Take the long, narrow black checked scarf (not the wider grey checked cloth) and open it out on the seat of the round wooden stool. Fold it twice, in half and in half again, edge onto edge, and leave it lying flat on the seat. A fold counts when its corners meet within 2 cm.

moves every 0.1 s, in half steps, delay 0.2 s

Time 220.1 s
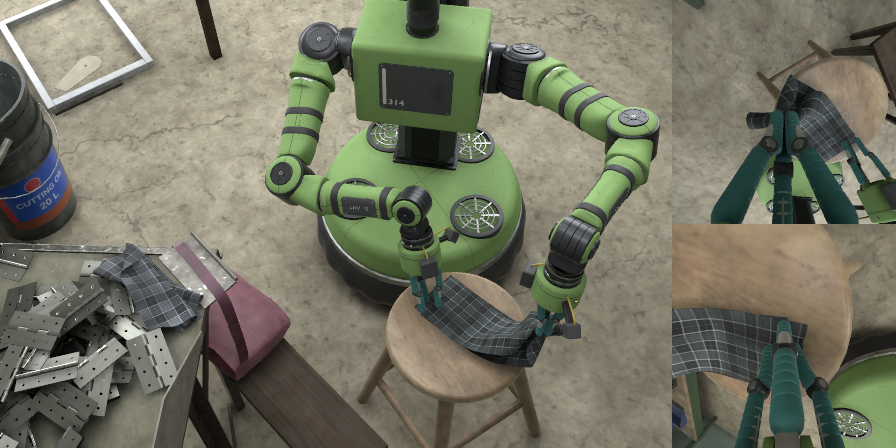C554 R525851453514591460404522518027e456814506 L574818418491598483415483450003e616769486

hold
R501500498
R501496496
R501490496
R499480496
R496464499
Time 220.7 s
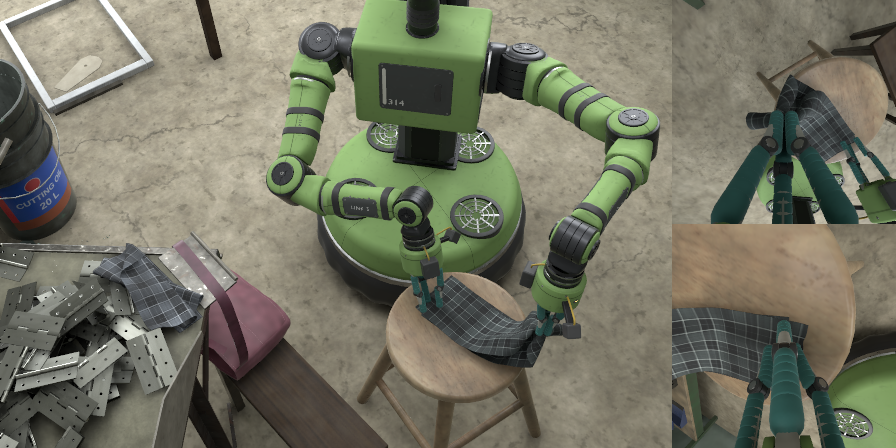C554 R526851452514591460404522518027e456813505 L574819418491598483415483450003e616769486

R490450502
R472442511
R452442522e450474506
R427444532e428474515
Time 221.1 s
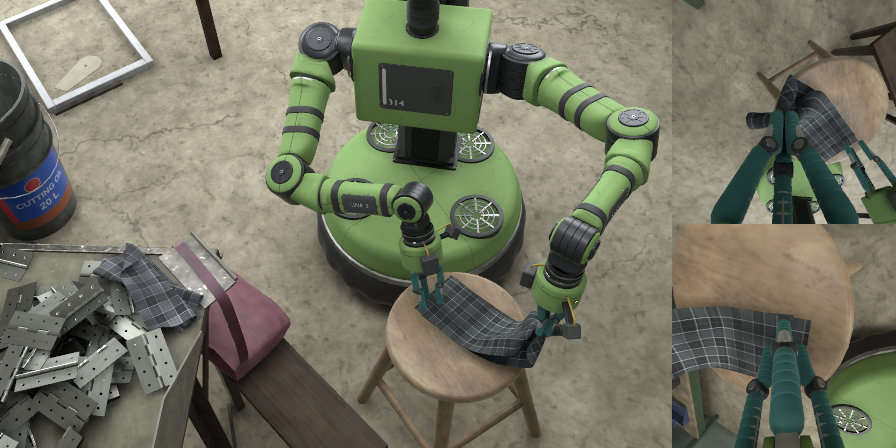C554 R525845452514591460404522518029e455810505 L574819418491598483415483450003e616769486

R409450540
R398454545500500500500
R398458545
R413466539
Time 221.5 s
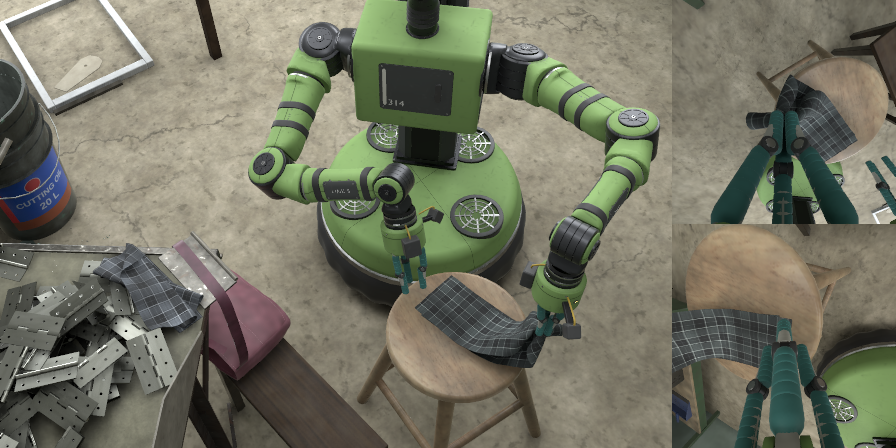C554 R512835458514590460404523518029e442806508 L574819418491598483415483450003e616769486

R433476530
R460486520
hold
hold
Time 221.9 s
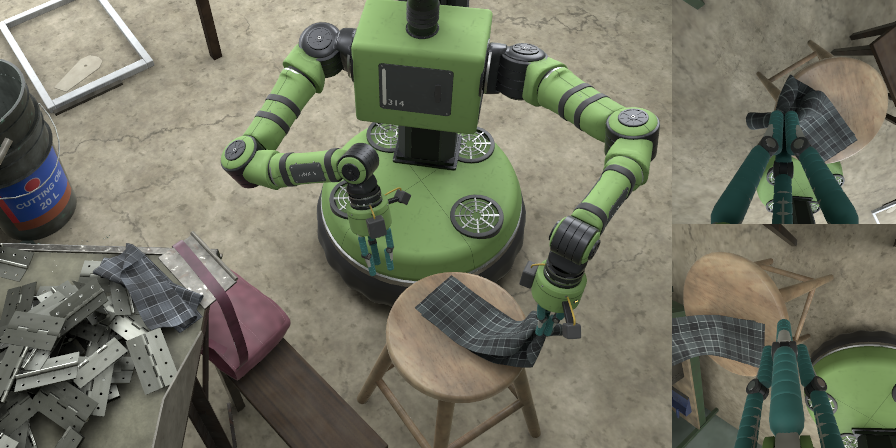C554 R498830464514590459404523517029e431805514 L574818418491598483415483450003e616769486

hold
hold
R487502507502500501503 L503504497500502500500
R474502519504500501513 L505512495500506500500
R449504535509500504500 L510522489500510500500
